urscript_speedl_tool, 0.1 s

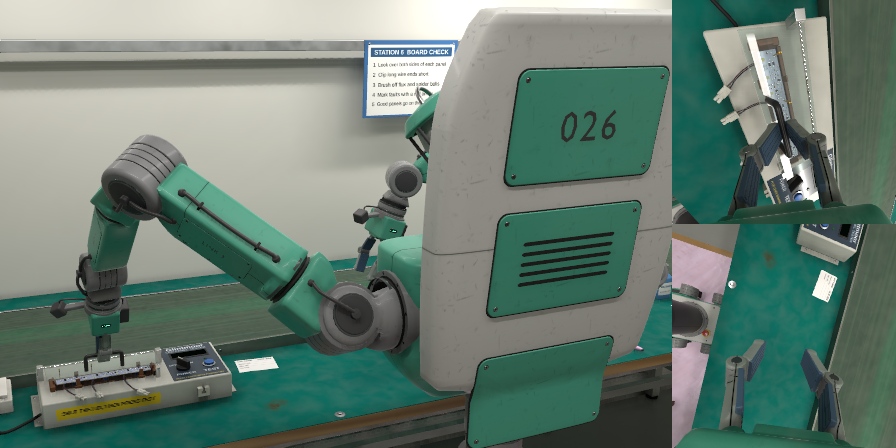R 77 560 1641, -34 94 -9, -44 -8 89, 46. L -452 679 1459, -15 93 33, -38 -37 85, 8. Base. Camera 801, 0 27 96, 100 -2 0

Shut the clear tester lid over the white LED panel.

speedl(in_tool([0.000, 0.000, 0.000, 0.00, 0.00, 0.00]), a=5) # right
rq_move(154) # right
speedl(in_tool([0.004, -0.021, 0.011, -0.08, -0.05, -0.01]), a=5) # left
rq_move(237) # left
set_base([0.000, 0.000, 0.00])
